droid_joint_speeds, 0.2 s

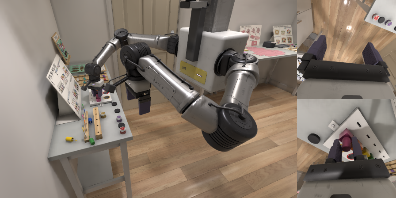R joints 98 51 -121 89 96 -65 168, 557 -356 68, 0 0 -100, 75 -66 0, 28. L joints 81 35 -61 106 89 -115 69, 494 165 285, 0 0 -100, 0 -100 0, 94. Torso joints 379. Base. Camera 686 600 601, -40 -74 -53, -88 47 0

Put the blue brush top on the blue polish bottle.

[0.10, -0.01, 0.06, 0.05, 0.04, -0.14, 0.00, 0.70, 0.00, 0.00, 0.00, 0.00, 0.00, 0.00, 0.00, 0.00, 0.000, 0.000, 0.000, 0.00]
